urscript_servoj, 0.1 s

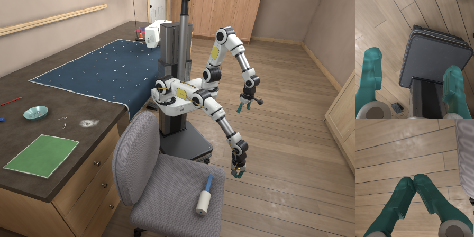R joints -16 77 -3 48 3 43 59, 629 -29 534, 20 5 -98, -69 -70 -17, 0. L joints -6 4 -14 131 1 46 -9, 359 221 725, 0 0 -100, 0 -100 0, 72. Torso joints 396. Camera 993 -661 1410, -67 42 -62, 50 87 4
servoj([-0.2818, 1.3364, -0.0513, 0.8423, 0.0587, 0.7567, 1.0259]) # right
rq_move(255) # right
servoj([-0.1066, 0.0669, -0.2521, 2.2791, 0.0219, 0.7984, -0.1616]) # left
rq_move(0) # left
set_torso([0.396])

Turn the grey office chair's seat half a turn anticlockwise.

servoj([-0.2828, 1.3109, -0.0485, 0.8612, 0.0541, 0.7621, 1.0291]) # right
servoj([-0.0989, 0.0484, -0.2442, 2.2688, 0.0146, 0.8254, -0.1556]) # left
set_torso([0.371])
